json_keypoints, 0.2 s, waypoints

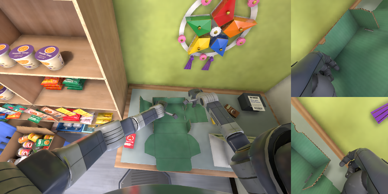R 515 -361 945, 4 -13 -99, 100 1 4, 46, tips 15 5 124, 15 88 124, 6 44 74, -10 40 66, -21 39 60. L 490 -167 865, 0 -2 -100, -89 46 -2, 52, tips 12 2 124, 13 -87 125, 6 -44 74, -10 -40 66, -21 -39 59. Base. Head -6 57. Camera 96 -5 1688, 54 -6 -84, -10 -99 0
{"right": {"points": [510.9, -345.9, 1064.2, 482.4, -361.8, 944.0, 548.4, -361.2, 946.5], "thumb": [15.5, 5.0, 123.9], "index": [15.4, 88.4, 124.3], "middle": [6.1, 43.8, 74.1], "ring": [-9.9, 40.3, 65.9], "little": [-21.0, 39.0, 59.5]}, "left": {"points": [489.5, -164.0, 985.1, 458.0, -150.3, 864.5, 522.2, -183.7, 865.7], "thumb": [12.4, 2.2, 123.6], "index": [13.2, -86.6, 125.1], "middle": [6.4, -43.7, 74.4], "ring": [-9.7, -40.0, 65.9], "little": [-21.0, -39.2, 59.3]}, "base": [0.0, 0.0, 0.000], "head": [-0.100, 0.999]}

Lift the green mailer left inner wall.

{"right": {"points": [504.8, -370.9, 1051.8, 474.6, -373.2, 931.5, 533.9, -392.6, 933.2], "thumb": [15.5, 5.0, 122.9], "index": [15.4, 87.4, 122.3], "middle": [6.1, 42.8, 74.1], "ring": [-9.9, 40.3, 66.9], "little": [-22.0, 39.0, 59.5]}, "left": {"points": [485.6, -158.9, 968.0, 459.4, -146.9, 848.0, 510.3, -173.2, 847.9], "thumb": [17.4, -8.8, 124.6], "index": [17.2, -94.7, 125.1], "middle": [6.4, -43.8, 74.5], "ring": [-9.8, -39.9, 65.9], "little": [-20.7, -39.3, 59.0]}, "base": [0.1, 0.0, 0.000]}
